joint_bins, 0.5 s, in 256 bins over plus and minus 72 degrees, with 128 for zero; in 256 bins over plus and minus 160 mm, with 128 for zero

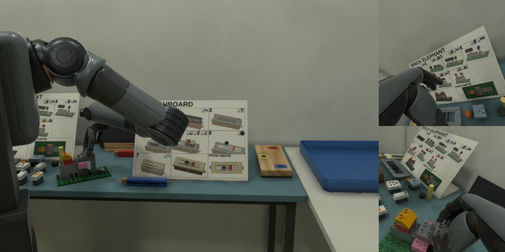R joints -23 53 -5 131 43 -50 35, 440 -281 862, 0 34 -94, 100 1 0, 25, tips 17 27 123, 25 68 125, 6 69 124, -14 42 56. L joints 95 37 -80 82 -114 72 -109, 602 -58 1044, 0 0 -100, -100 0 0, 96, tips 17 13 122, 29 -106 123, 6 -107 125, -18 -107 121. Torso joints 673. Base. Camera -830 -177 1286, 89 -36 -27, -38 -92 -3

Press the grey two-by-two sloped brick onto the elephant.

128 128 128 127 127 129 127 26 128 128 128 128 128 128 128 128 128 128 128 128 128 128 128 127 128 128 128 255 128 128 128 128 128 128 128 128 128 128 128 128 128 128 128 128
